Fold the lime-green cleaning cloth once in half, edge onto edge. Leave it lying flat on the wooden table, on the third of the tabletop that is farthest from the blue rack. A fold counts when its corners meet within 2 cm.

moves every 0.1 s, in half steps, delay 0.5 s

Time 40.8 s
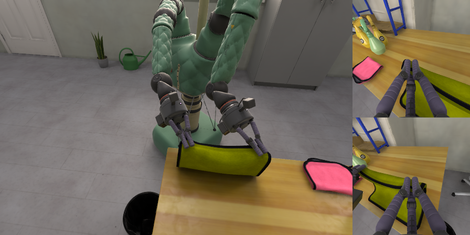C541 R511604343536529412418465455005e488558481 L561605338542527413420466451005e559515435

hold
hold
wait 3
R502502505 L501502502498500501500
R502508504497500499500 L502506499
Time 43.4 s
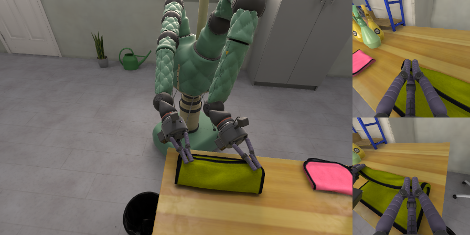C541 R512622342536524410418461457005e492580481 L562622337542522412420463453005e558531427

R504514527 L502514523
R503510525 L502514523
R503510525 L504512523
R502508523 L503508521
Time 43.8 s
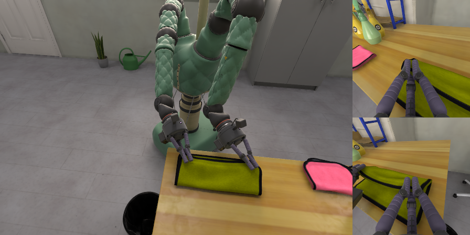C541 R512627347536523410418461457005e490577483 L563627341542521412420462453005e558534427

R500506520 L501506517
hold
hold
L502496504
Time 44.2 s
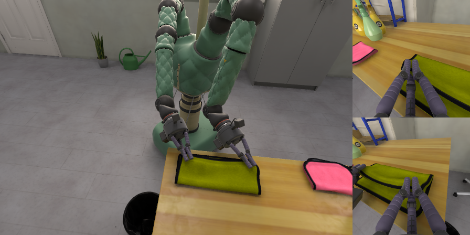C541 R513630351536523410418461457005e490576484 L563631345542521412420462453005e558536427

hold
hold
hold
hold
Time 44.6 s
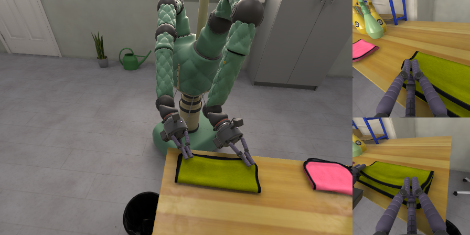C541 R513632354536523410418461457005e489575485 L564633348542521412420462453005e558537427

hold
R501496502
hold
hold
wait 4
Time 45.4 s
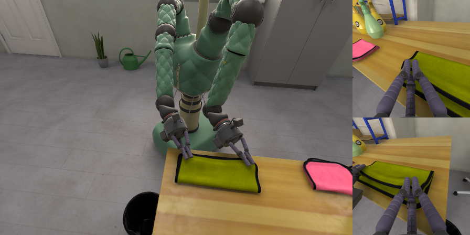C541 R513632353536523410419461457005e489575485 L564633348542521412420462453005e558537427

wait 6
R500496509 L501496506
R500496513497500499500 L503496512497500499500
R498496519496500500500 L503498516496500500500
R499496522 L502498519494500501500
R501496522496500502500 L502496519
R502496519496500500500 L503494516496500500500
hold
hold
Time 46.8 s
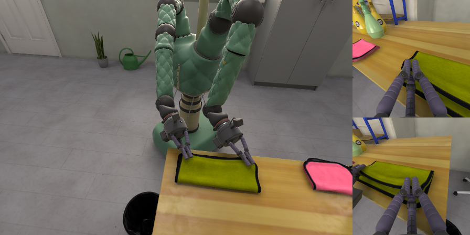C541 R513632354536523410418461458005e489574486 L564633349542520411420462454005e558538427

R500496504498500501500
hold
hold
hold
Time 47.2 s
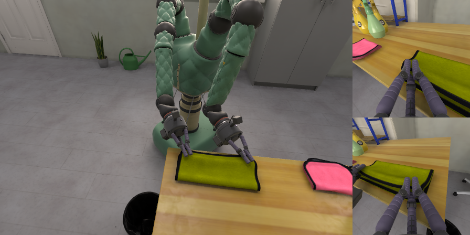C541 R513632357536521409419460458005e488573487 L564633351542518411420461455005e559538427

R502496504
hold
R502496504500500500516 L500496504500500500516
hold
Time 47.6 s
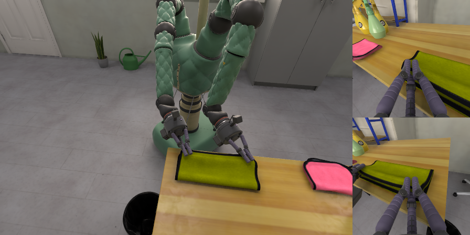C541 R513633358536520409419459459005e488573487 L564633352542518411420461455005e559538427

hold
L501494502
hold
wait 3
R501496511 L501496511
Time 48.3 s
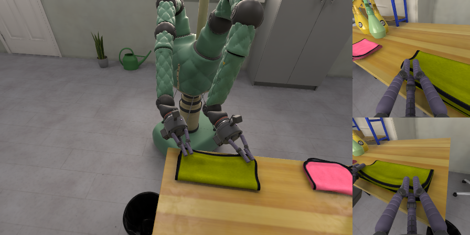C541 R513633358536520409419459459021e488573487 L564633352542518411420461455019e559538427

R500496520 L500498520
R499496527 L500498529
R500494533 L501496530
R499496536 L500496533
R500494538 L501496535
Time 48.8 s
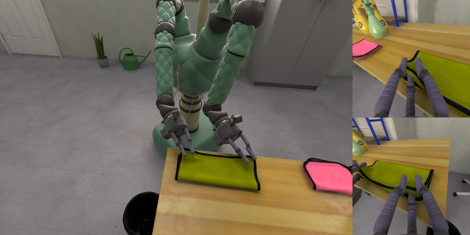C541 R513633358536520409419459459022e488573487 L564632352542518411420461455022e559538427

R497494541 L499496542
R496494544 L498496545
R493492543 L497490546
R493492543 L491490544
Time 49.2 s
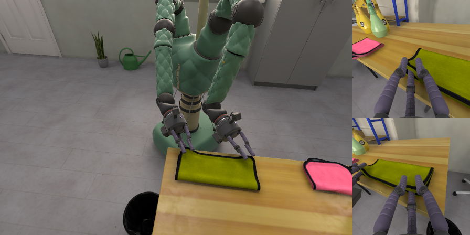C541 R513633362536520409419459459022e488571489 L564633356542518411420461455022e559538428

R492490541 L490486542
R492488541 L490486540
R492484536 L491484537
R495484533 L490486535
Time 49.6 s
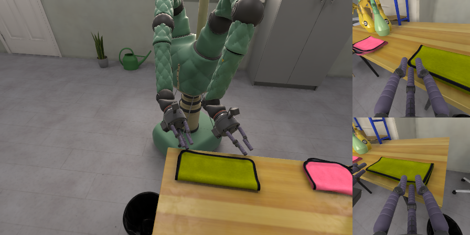C541 R512632369536520409419459459022e485564493 L564632363542518411420461455022e559536430

R495484528 L491484528
R496488526 L493486523
R497490517 L496490515
L500494509
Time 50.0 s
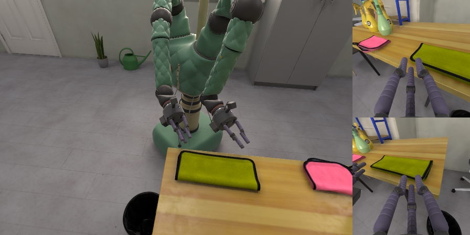C541 R511631376536520409419459459022e483559496 L562631370542518411420461455022e558534432

hold
hold
hold
hold
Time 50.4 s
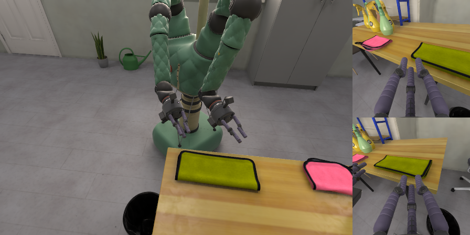C541 R510629380536520409419459459022e482556498 L561629374542518411420461455022e557533433

L499496503
hold
hold
L499496503
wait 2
R498488510500500500540 L497492512500500500540
R495482522502500499540 L496486524501500502540
R493474534502500499540 L494478536503500501540
R495472542504500500540 L497472541504500500540
R494464545504500500540 L496466544504500498540
